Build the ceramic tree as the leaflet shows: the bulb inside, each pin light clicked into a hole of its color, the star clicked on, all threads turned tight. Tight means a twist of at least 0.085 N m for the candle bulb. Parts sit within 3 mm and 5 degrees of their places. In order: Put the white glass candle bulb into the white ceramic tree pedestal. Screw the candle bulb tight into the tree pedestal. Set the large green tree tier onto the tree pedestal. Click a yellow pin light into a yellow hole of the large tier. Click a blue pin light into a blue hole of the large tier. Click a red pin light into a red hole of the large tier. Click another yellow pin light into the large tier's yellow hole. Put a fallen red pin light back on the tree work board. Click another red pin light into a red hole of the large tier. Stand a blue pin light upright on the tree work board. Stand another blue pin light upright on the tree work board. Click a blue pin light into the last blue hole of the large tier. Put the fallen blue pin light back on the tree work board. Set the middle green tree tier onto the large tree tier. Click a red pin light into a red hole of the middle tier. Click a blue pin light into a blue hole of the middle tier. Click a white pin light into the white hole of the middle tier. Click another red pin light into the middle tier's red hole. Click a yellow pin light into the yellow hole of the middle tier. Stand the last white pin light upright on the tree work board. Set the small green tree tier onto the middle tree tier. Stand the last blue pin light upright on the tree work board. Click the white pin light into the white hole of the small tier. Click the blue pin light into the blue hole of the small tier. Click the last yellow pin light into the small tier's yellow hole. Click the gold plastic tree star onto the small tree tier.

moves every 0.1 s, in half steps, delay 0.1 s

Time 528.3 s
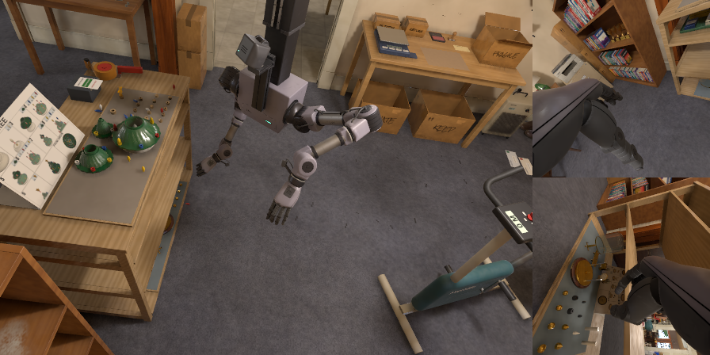C550 R450930605433573513463482409010t515529625i522564626m505544574r489540566l473537559e512837670 L549787447500600500558500581096t515512623i526395624m505394625r484394622l460398603e630715512

R500544500e500542498 L500542500e500542500
R500544500e500544500 L500544500e500544500
R500540500e502542500 L500542500e500542502
R500542500e500544500 L500544500e500544500
R500544500e500544500 L500542500e500544500
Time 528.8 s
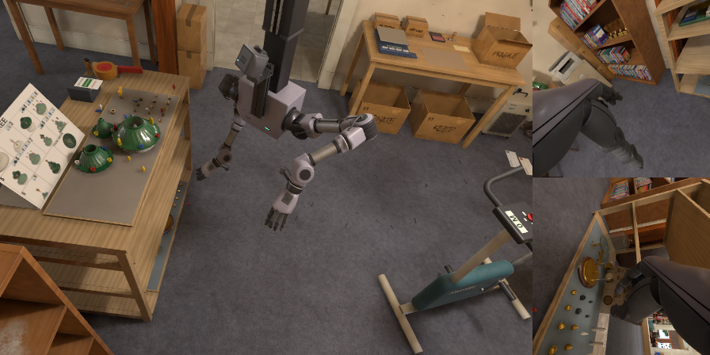C550 R450940605433573513463482409010t515529625i522564626m505544574r489540566l473537559e512846670 L549797447500600500558500581096t515512623i526395624m505394625r484394622l460398603e630724512

R500542500e500544500 L500542500e500542500
R500540500e500542500 L500540500e500540502
R502546500e499544498 L500546500e500544498
R500544500e499542498 L500544500e500544498
R500542500e500542500 L500544500e500542500
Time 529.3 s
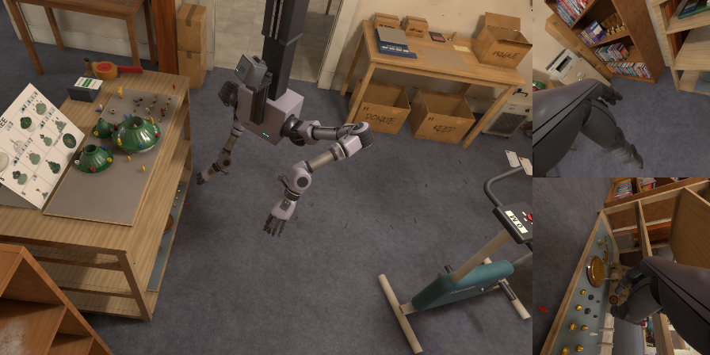C550 R451951605433573513463482409010t515529625i522564626m505544574r489540566l473537559e512858670 L549809447500600500558500581096t515512623i526395624m505394625r484394622l460398603e630735512

R500540500e500542502 L500540500e500542502
R500542500e502542500 L500540500e500540502
R500542500e500542500 L500542500e500542500
R500542500e500544500 L500542500e500542500
R500544500e500544500 L500544500e500544500
